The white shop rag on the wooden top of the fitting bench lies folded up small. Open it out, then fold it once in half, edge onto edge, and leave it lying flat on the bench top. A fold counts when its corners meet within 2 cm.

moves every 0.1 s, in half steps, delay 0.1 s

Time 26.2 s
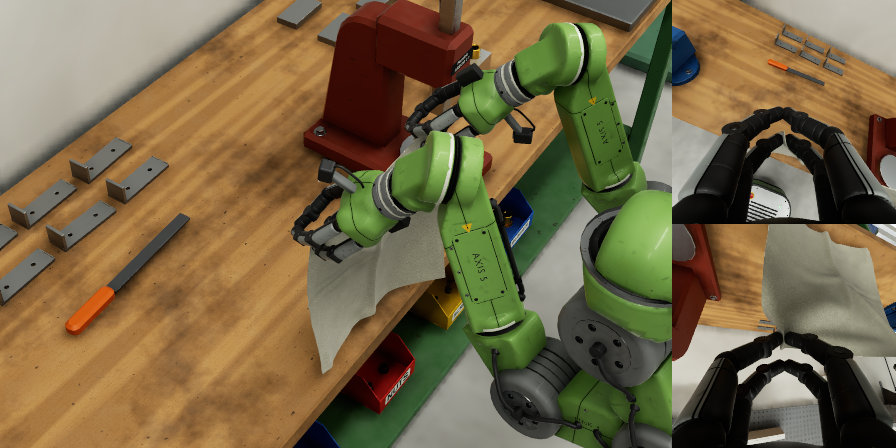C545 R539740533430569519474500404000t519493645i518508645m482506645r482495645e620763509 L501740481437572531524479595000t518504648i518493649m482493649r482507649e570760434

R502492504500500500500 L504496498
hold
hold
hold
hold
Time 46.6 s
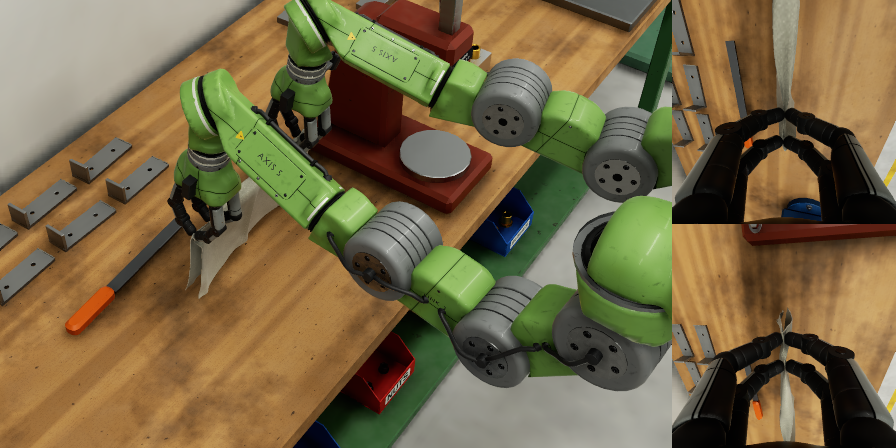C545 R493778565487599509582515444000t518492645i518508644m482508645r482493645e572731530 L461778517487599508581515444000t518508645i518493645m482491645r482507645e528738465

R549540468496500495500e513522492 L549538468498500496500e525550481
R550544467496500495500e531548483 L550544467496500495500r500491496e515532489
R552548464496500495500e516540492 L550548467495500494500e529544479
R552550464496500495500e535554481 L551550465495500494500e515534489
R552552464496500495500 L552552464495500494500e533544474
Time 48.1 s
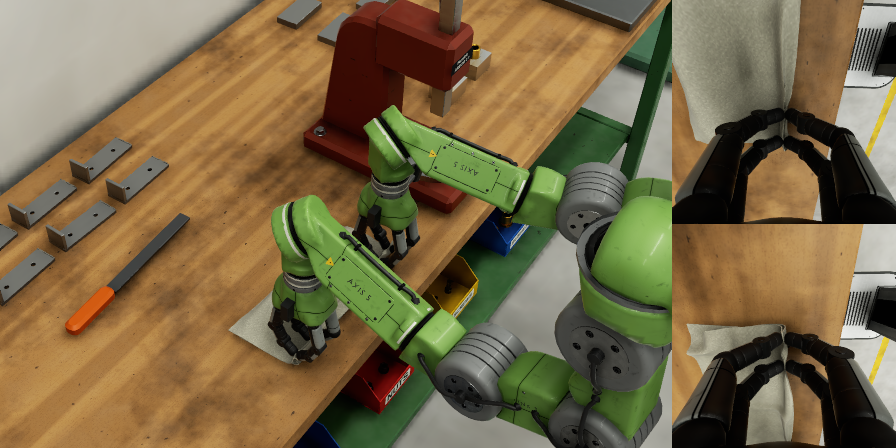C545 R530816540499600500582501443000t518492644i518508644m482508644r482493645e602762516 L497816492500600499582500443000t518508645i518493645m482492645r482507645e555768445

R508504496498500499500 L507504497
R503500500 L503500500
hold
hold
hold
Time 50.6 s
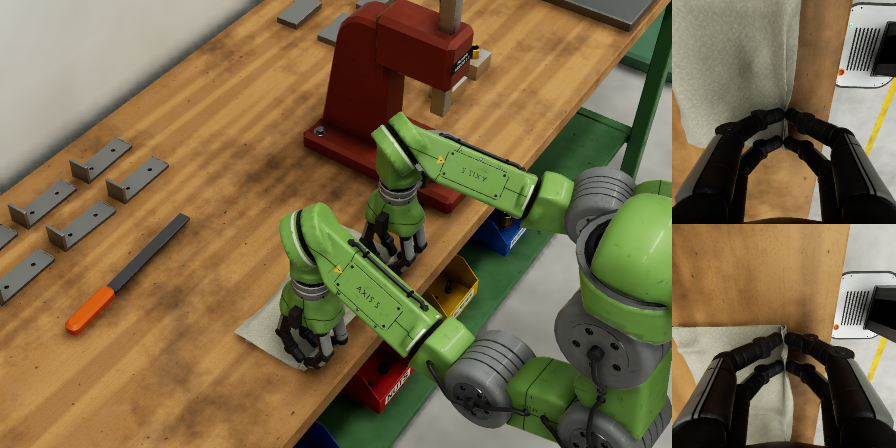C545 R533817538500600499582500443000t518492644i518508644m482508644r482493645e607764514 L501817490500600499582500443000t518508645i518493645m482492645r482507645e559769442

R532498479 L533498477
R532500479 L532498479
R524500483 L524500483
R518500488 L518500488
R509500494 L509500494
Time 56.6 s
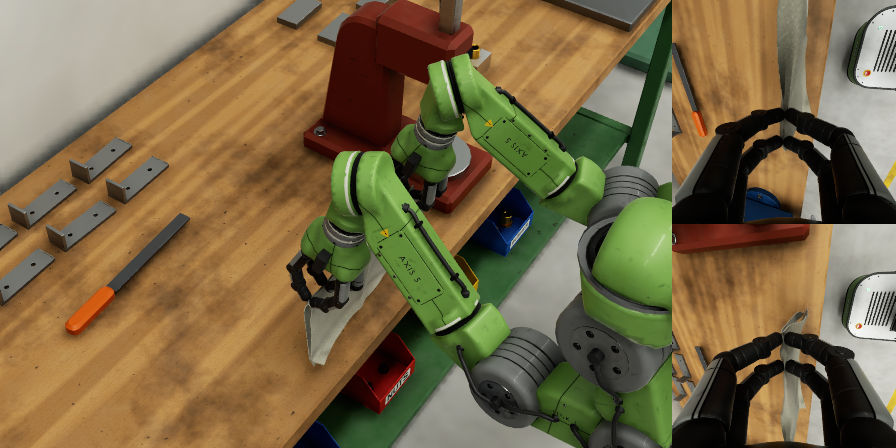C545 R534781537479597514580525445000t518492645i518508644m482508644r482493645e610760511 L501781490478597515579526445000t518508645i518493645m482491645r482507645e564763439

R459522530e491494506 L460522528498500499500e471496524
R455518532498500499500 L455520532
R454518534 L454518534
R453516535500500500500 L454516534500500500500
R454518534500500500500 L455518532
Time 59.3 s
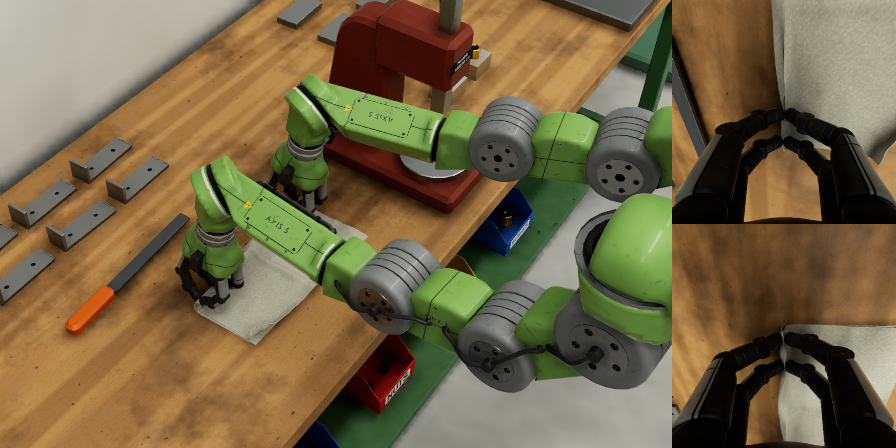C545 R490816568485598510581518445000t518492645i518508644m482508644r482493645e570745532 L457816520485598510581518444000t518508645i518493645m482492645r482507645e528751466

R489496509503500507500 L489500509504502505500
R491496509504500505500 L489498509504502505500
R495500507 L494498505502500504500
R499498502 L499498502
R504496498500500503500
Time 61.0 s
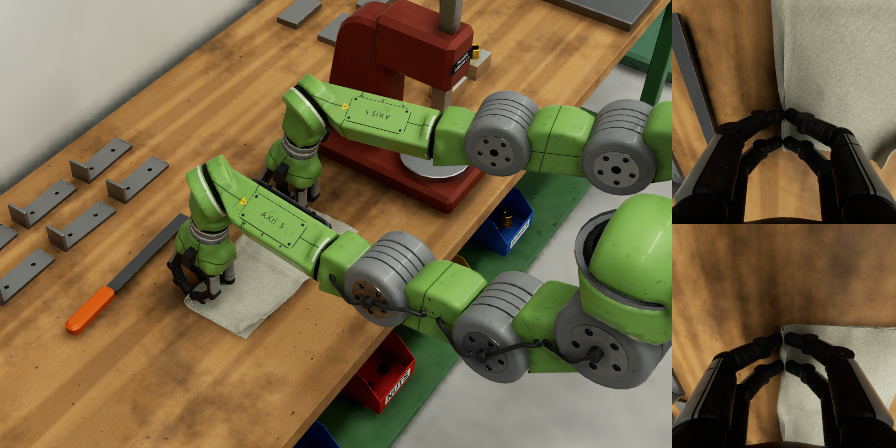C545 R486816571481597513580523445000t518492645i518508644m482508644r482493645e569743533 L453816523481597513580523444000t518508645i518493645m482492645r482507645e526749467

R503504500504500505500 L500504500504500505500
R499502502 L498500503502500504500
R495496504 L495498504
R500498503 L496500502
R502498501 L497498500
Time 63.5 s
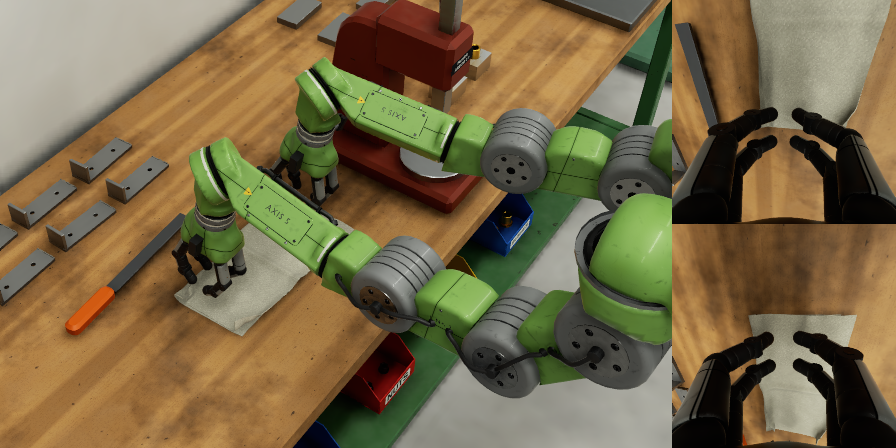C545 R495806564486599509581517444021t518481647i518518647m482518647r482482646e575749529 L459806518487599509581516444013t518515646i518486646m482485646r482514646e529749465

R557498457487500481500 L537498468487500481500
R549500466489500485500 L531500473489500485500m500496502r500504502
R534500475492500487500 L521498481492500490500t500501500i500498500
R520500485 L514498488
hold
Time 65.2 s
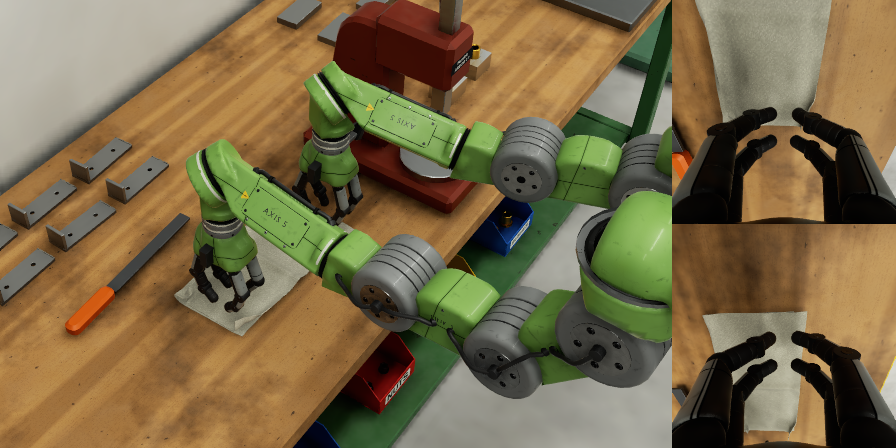C545 R502807558494600503582507444013t518486647i518515647m482514647r482486646e578751528 L466808511500600499582500443016t518516647i518484646m482484646r482516647e528747464

R436504550519500528500t500506498i500491497m500491497r500508497 L502526497
R438504547518500530500t500501500i500498500m500498500r500501500 L501524498
R452504537516500523500t500503499i500495498m500495498r500504498 L501520498
R469506527511500515500t500498501i500504501m500504501r500497501 L503514500
R477508518506500512500i500503501m500504501r500497501 L504512498500500500500
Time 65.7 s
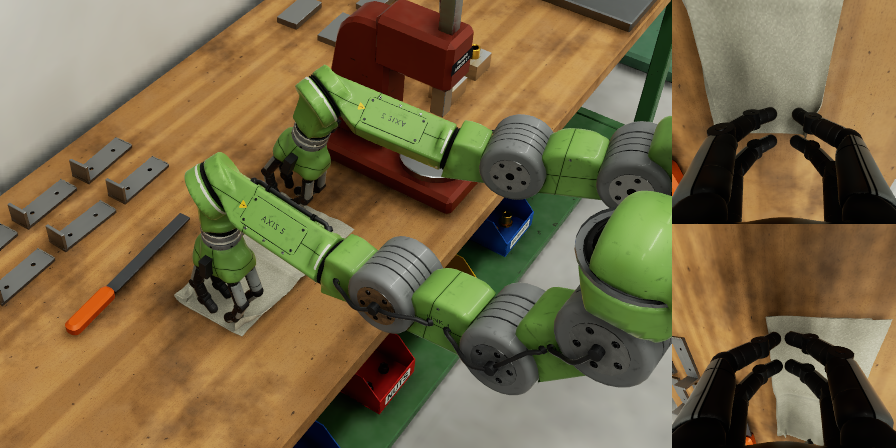C545 R487808570475595517579530446003t518490646i518509645m482508645r482491645e575751529 L466814511500600499582499443016t518516647i518484646m482484646r482516647e528749464

R480508515506500509500r500497502 L504512498
R484506513506500509500 L504512498
R489504509 L504508498
hold
L504500498
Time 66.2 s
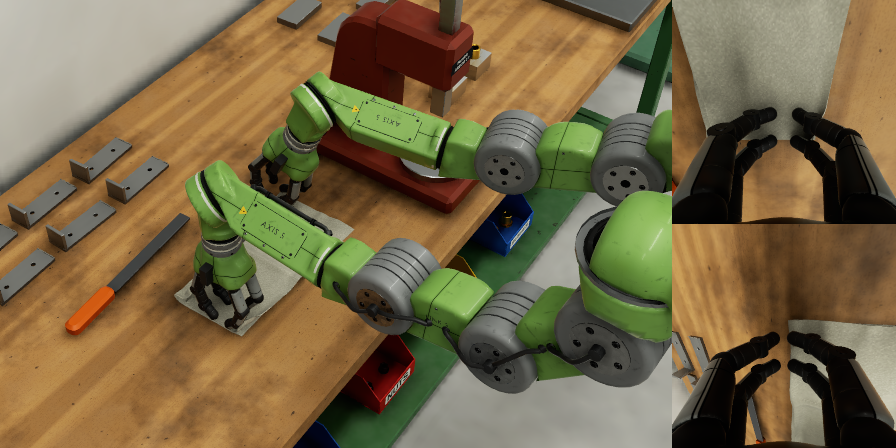C545 R481811574468592521576538448007t518488646i518511646m482511646r482488647e573750531 L466817511500600499582499443016t518516647i518484646m482485646r482515647e528750465

hold
Lr500501500
hold
L504502498
L504504498502502501500
Lm500499501
Lt500503500i500497500m500496501r500504500
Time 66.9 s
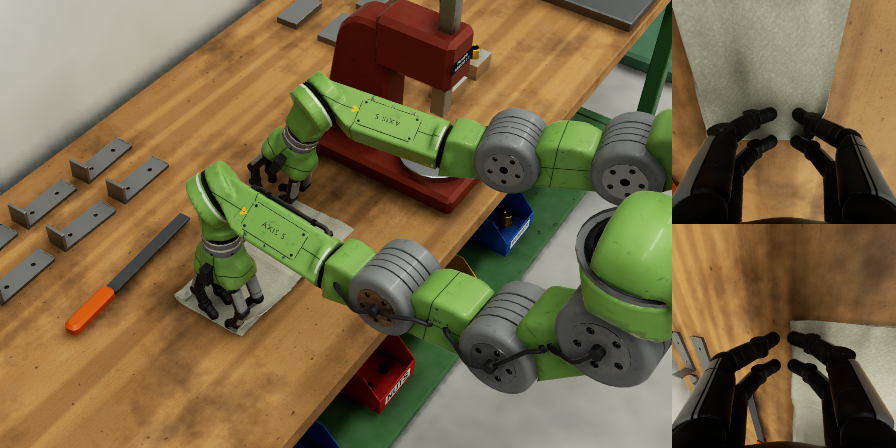C545 R481811574468592521576538448007t518488646i518511646m482512646r482488647e573750531 L466817511500600499582500443016t518516646i518484646m482485646r482516646e528750464

L505504496m500495501
L506504495t500504501i500497501m500494501r500505501
L509504494t500506501i500495501m500492501r500507501
L509504494t500506500i500494501m500491501r500508501
L509504494t500509500i500491500m500489501r500510501
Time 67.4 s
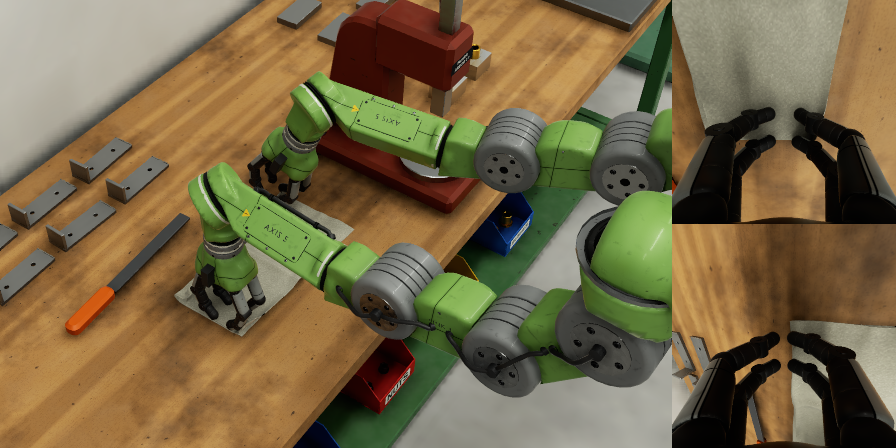C545 R481811574468592521576538448007t518488646i518511646m482512646r482488647e573750531 L466817511499600500582500443020t518518646i518482646m482482646r482518646e529751464

L509504494
L509506494t500509500i500490500m500488501r500511501
L509506494t500508501i500491501m500488501r500512501
L510506492t500509501i500490501m500486501r500514501
L510504492t500509500i500490500m500486500r500514500
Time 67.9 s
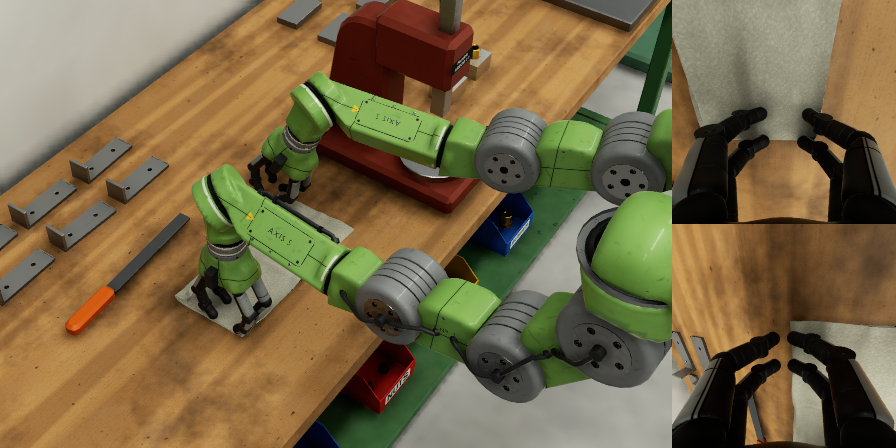C545 R481811574468592521576538448007t518488646i518511646m482512646r482488647e573750531 L468818510499600500582500443040t518528646i518472646m482473646r482526646e530753463

L509506494t500509500i500491500m500488500r500512500
L509506494
Lt500495500i500507499m500506500r500493500
Lt500482497i500523495m500523496r500475495
Lt500474494i500535490m500535491r500464490
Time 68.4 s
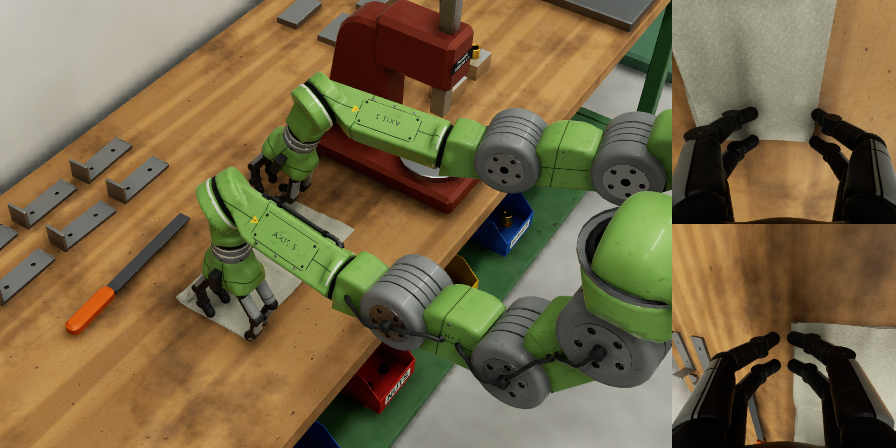C545 R481811574468592521576538448007t518488646i518511646m482512646r482488647e573750531 L469818509499600500582501443051t518534646i518467646m482465646r482534646e531754462

Lt500478493i500530490m500531490r500469490
Lt500489498i500514497m500514497r500486497
Lt500498502i500500503m500502502r500498502
L504496498t500501503i500496504m500500503r500501503
Lt500501502i500495504m500499502r500502503
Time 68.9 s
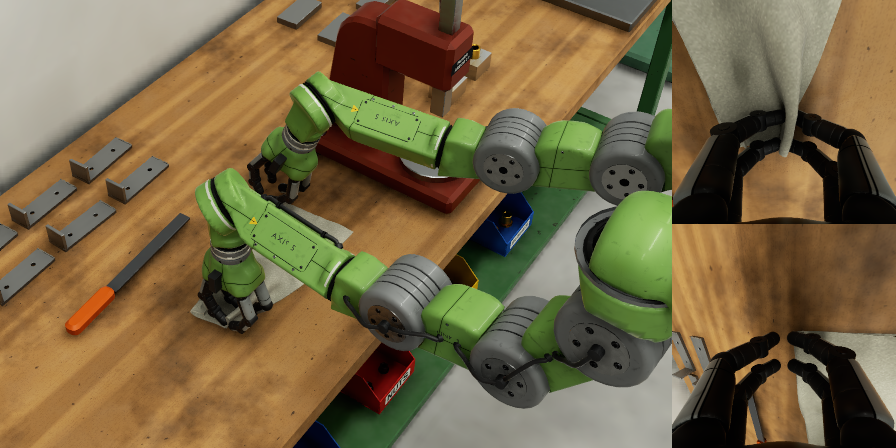C545 R481811574468592521576538448007t518488646i518511646m482512646r482488647e573750531 L469818509500600500582500443002t518512642i518494640m482490641r482509641e531754462

Lm500498502r500502502
Lt500501501i500496502m500497502r500502502
Lt500501502i500497502m500497502r500502502
Li500497502m500497502
Lt500501501m500497502
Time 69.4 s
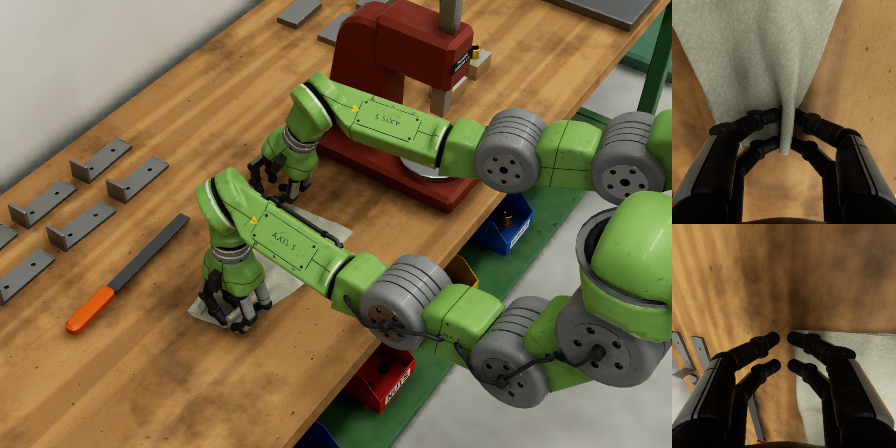C545 R481811574468592521576538448007t518488646i518511646m482512646r482488647e573750531 L469818509500600500582500443009t518513645i518488645m482489644r482512645e531754462

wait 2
L503498500i500498501r500501500
Lt500503501i500496502m500495502r500504501
L501498498t500506501i500493501m500492502r500507501
L501498498t500504501i500495501m500495501r500505501
Lt500507500i500490501m500490501r500508501
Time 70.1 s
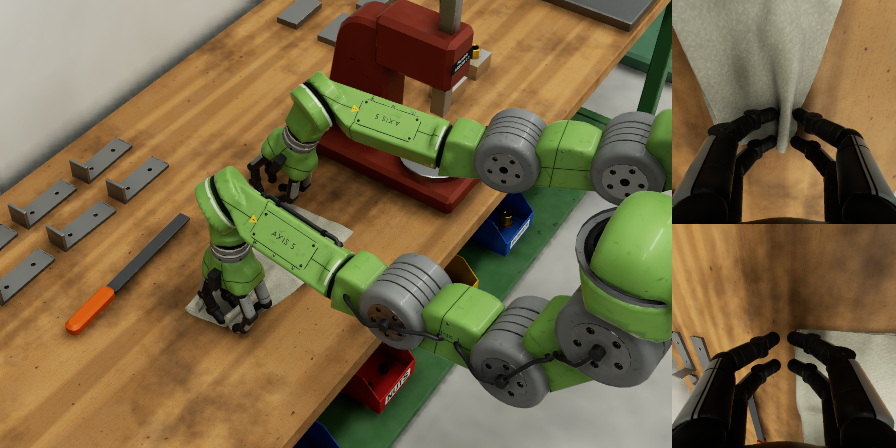C545 R481811574468592521576538448007t518488646i518511646m482512646r482488647e573750531 L469817509500600500582500443018t518518647i518484646m482484646r482517646e531754462

L502500501t500502500i500494500m500494501r500503500
L499500502t500506500i500489500m500488501r500507500
Lt500502500i500493500m500493500r500502500
L500500500t500506500i500490500m500488500r500506500
L499500502t500503500i500494500m500492500r500503500
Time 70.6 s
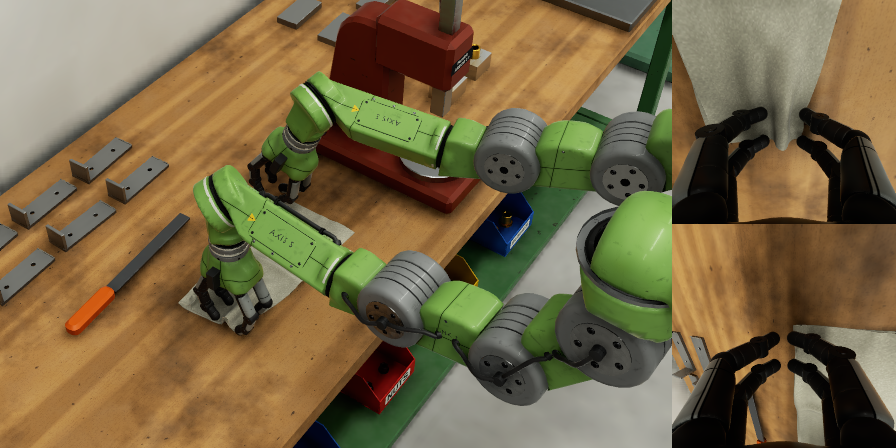C545 R481811574468592521576538448007t518488646i518511646m482512646r482488647e573750531 L468817510500600500582500443037t518525647i518472646m482473646r482524647e530753462

L499500502t500506500i500491500m500489500r500507500
L499500502t500503500i500495500m500493500r500504500
L499500502t500506500i500493500m500491500r500506500
L499498502t500504500r500505500
L500498500t500505500i500494500m500494501r500507500
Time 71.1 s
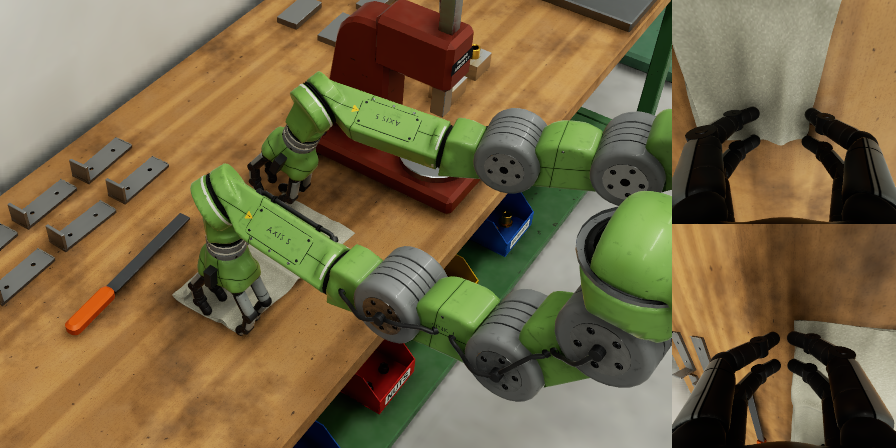C545 R481811574468592521576538448007t518488646i518511646m482512646r482488647e573750531 L467817511500600500582500443054t518533647i518463646m482461646r482532647e529752463

Li500498500r500505500
L501500498i500502500m500499500r500502500
Li500504500m500501500
Lt500496499i500505500m500504500r500494499
Lt500491498i500510499m500511499r500488498
Lt500488498i500515498m500517498r500483497
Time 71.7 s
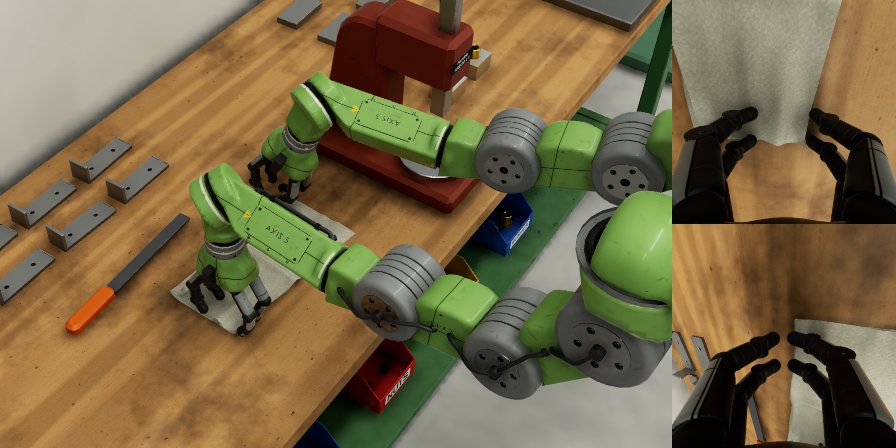C545 R481811574468592521576538448007t518488646i518511646m482512646r482488647e573750531 L467817511500600500582500443053t518533646i518464646m482461646r482533646e529751463

Li500510499m500512499r500490499
L504498498t500495500
Lt500497501r500499501
Li500500501m500500501r500500501
L504494498498498499500t500495500i500505500m500505500r500495500
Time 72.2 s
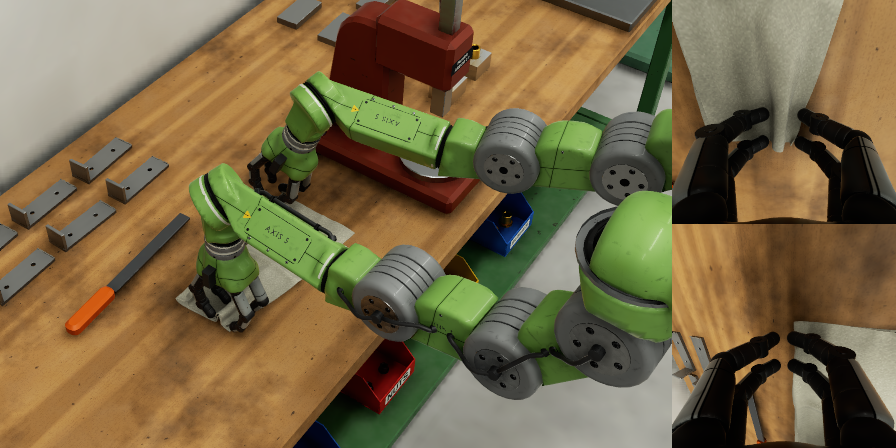C545 R481811574468592521576538448007t518488646i518511646m482512646r482488647e573750531 L467818511500600500582500443030t518522645i518476645m482474645r482521645e529751463

L504488498t500491498i500511498m500511498r500489497
L503482502t500494498i500508498m500508498r500492498
L503476507t500497500i500503500m500503500r500496500
L504478512t500500501i500499501m500499501r500501501
L505486521t500509503i500493503m500495503r500510503
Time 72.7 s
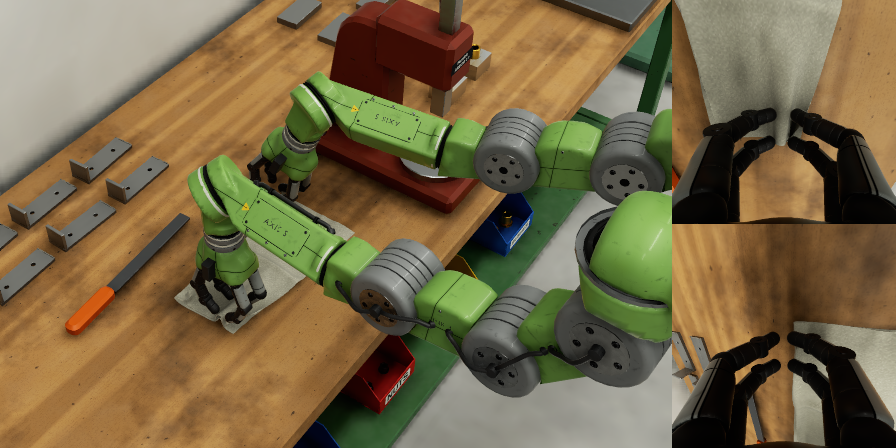C545 R481811574468592521576538448007t518488646i518511646m482512646r482488647e573750531 L467814512500600499582499443015t518514644i518483644m482482644r482513644e529749464

L507496525t500511502i500492502m500493502r500512502
L508500520r500510502
hold
L503498500
R504498498
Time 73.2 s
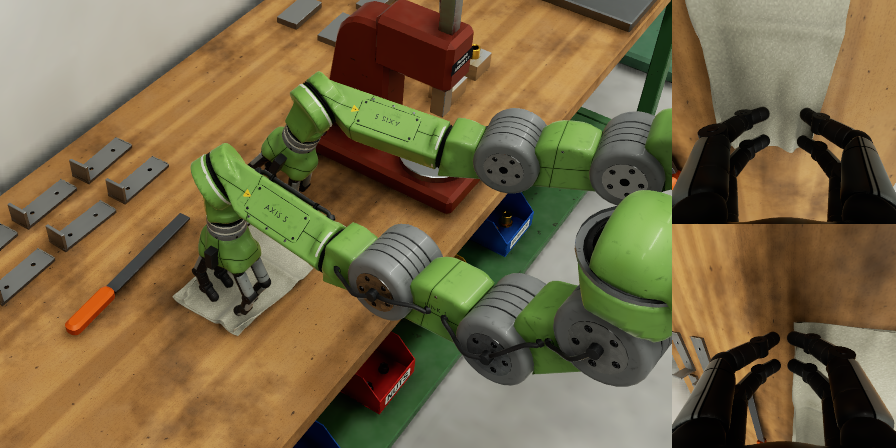C545 R481811574468592521576538448007t518488646i518511646m482512646r482488647e573750531 L468814516500600499582499443034t518525647i518475647m482475647r482525647e528746468

hold
hold
L501500491
L498502482502502501500
L498506479
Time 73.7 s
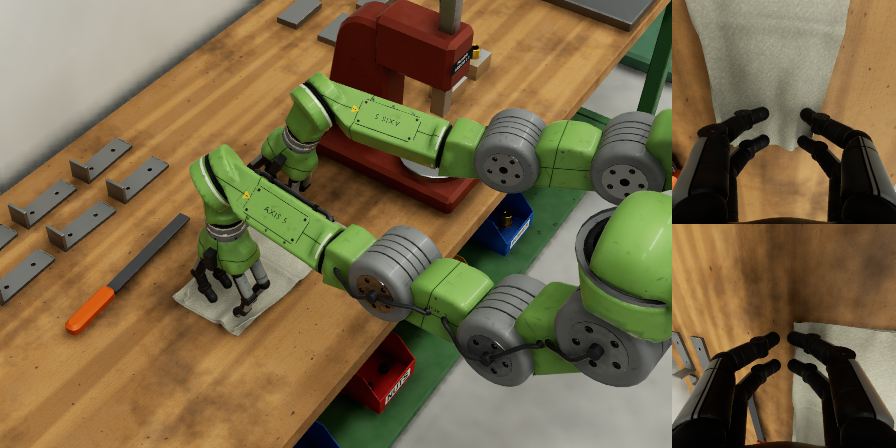C545 R481811574468592521576538448007t518488646i518511646m482512646r482488647e573750531 L467814515500600499582500443034t518525647i518475647m482475647r482525647e528747466

L498512482
L499514487
L502512494
L504508498
hold
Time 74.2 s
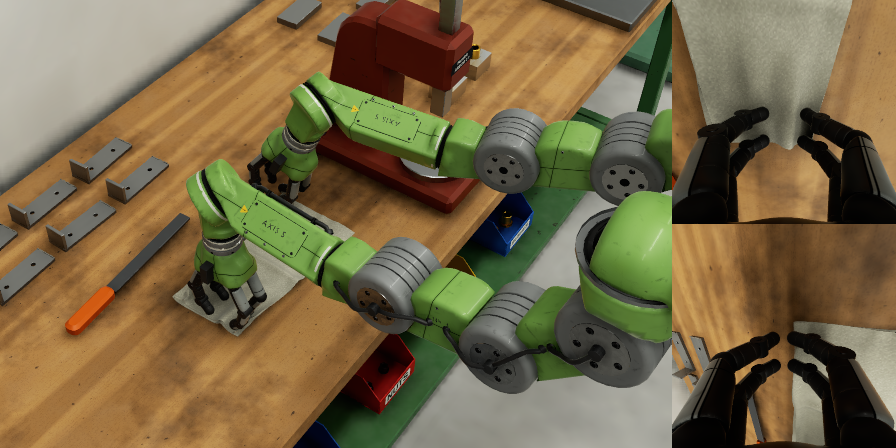C545 R481811574468592521576538448007t518488646i518511646m482512646r482488647e573750531 L466817512500600500582500443034t518525647i518475647m482475646r482525647e528749465

L504502498
Lt500501500i500499500m500499500r500501500
Lt500502500i500498500m500498500r500503500
L505502496i500499500r500502500
Lt500504500i500496500m500495500r500506500
L508500496t500503500i500497500m500497500r500504500
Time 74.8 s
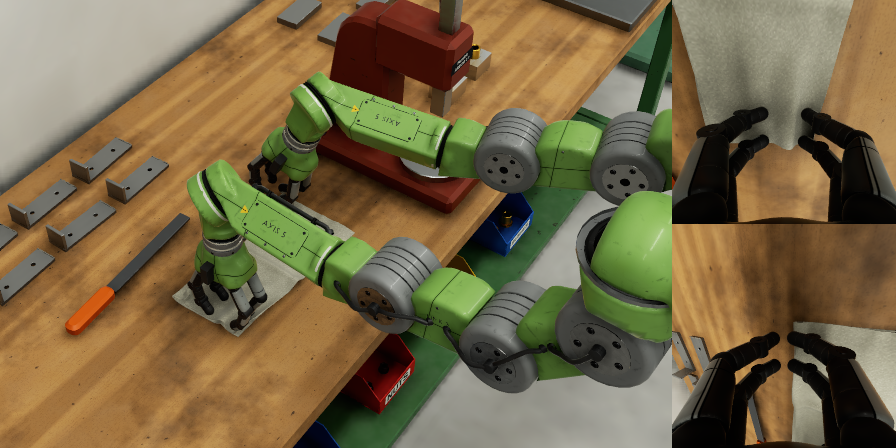C545 R481811574468592521576538448007t518488646i518511646m482512646r482488647e573750531 L466817512500600500582500443036t518526647i518474647m482474646r482526646e528749465

Lt500506500i500494500m500493500r500508500
Lt500505500i500494500m500494501
L505500496t500504500m500494501r500506501
hold
Lt500499500i500502500m500501500r500499500
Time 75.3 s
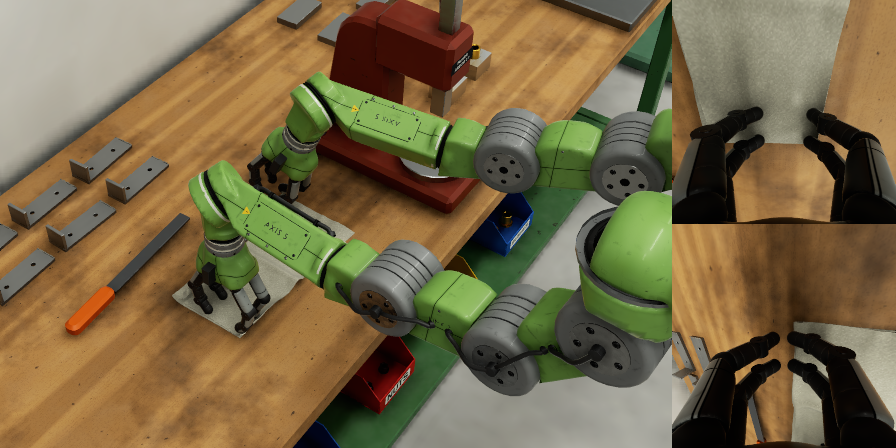C545 R481811574468592521576538448007t518488646i518511646m482512646r482488647e573750531 L467817512500600500582500443049t518533647i518468646m482469647r482533646e529750464

Lt500492499i500512498m500511498r500489498
Lt500486497i500520495m500519495r500481495
Lt500485496i500521494m500521494r500479494
Lt500492498i500510498m500510498r500490498
Lt500498501i500501502m500502502r500499502
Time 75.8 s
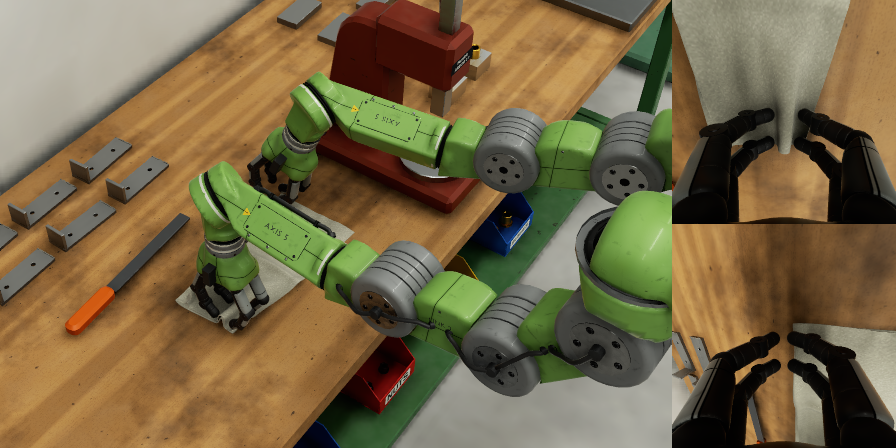C545 R481811574468592521576538448007t518488646i518511646m482512646r482488647e573750531 L467818512500600500582500443015t518518643i518487642m482487642r482514642e529750464

Li500497503m500497503r500503503
Li500497502m500497502r500503502
Lt500500501i500498501m500498501r500502501
Lm500498501r500502501
L503494500t500502501i500497501m500497501r500503501
L504488498500498500500t500506501i500492501m500492501r500507501
L504482498t500509501i500489501m500489501r500510501
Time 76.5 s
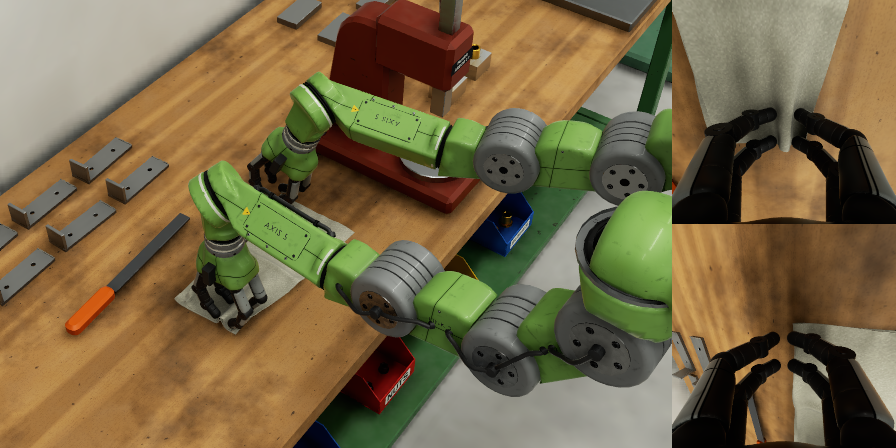C545 R481811574468592521576538448007t518488646i518511646m482512646r482488647e573750531 L467817512500600500582500443022t518520646i518482645m482482646r482519645e529750464

L504478498t500508501i500490501m500490501r500509501
L504474498
L503474500
L504478498
L503482500
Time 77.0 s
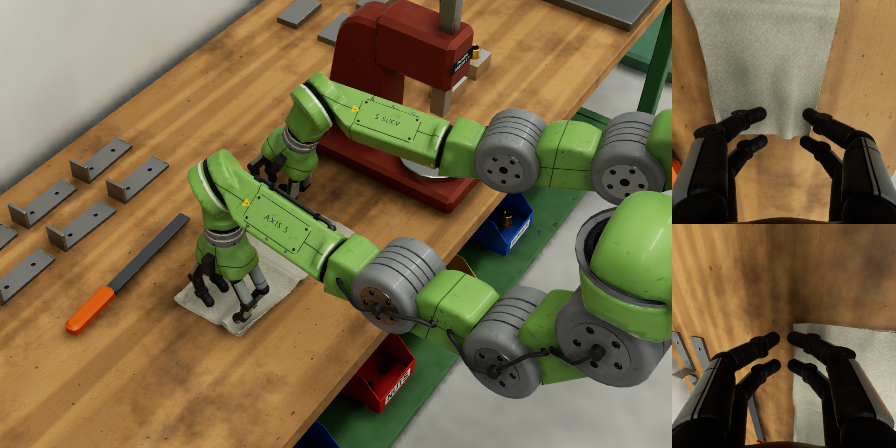C545 R481811574468592521576538448007t518488646i518511646m482512646r482488647e573750531 L467811512500600500582500443040t518528647i518472646m482472646r482528646e529748464

L504490498
hold
hold
R507504497
R508512496
R508516496
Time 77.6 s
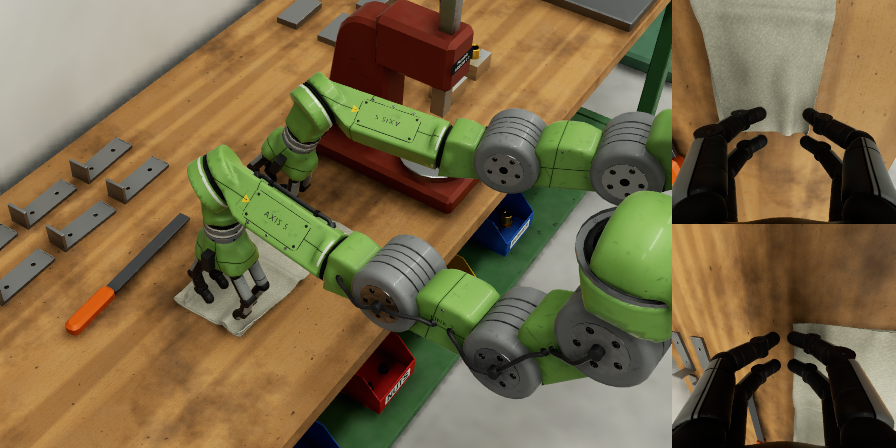C545 R481812574468592521576538448007t518488646i518511646m482512646r482488647e573751531 L467810512500600500582500443040t518528647i518472646m482472646r482528646e529747464

R505516496
R504514498
R503508500
R502502501
R499500502
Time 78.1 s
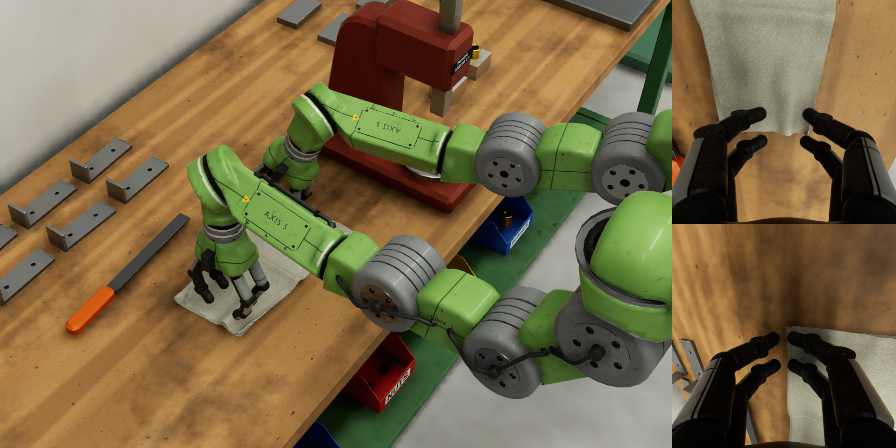C545 R482816574468592521576538448007t518488646i518511646m482512646r482488647e573751531 L467810512500600500582500443040t518528647i518472646m482472646r482528646e529747464

R499498502
R498498503
R497496505
R498496503
R499498502
